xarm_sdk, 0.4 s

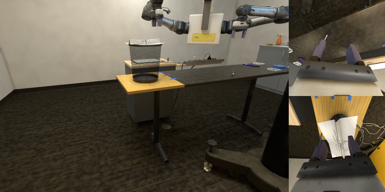R 524 -352 1165, 0 0 -100, 60 80 0, 59. L 383 250 1077, 0 0 -100, 14 -99 0, 60. Base. Camera 1831 13 1111, -87 -32 -37, -34 94 -1
right.set_servo_cartesian([524.0, -352.0, 1165.1, -180.0, -0.1, 142.8])
right.set_gripper_position(537)
left.set_servo_cartesian([382.8, 250.4, 1077.3, 179.9, -0.2, 8.3])
left.set_gripper_position(542)
base.move(0.0, 0.0, 0.0)

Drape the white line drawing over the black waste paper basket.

finish()
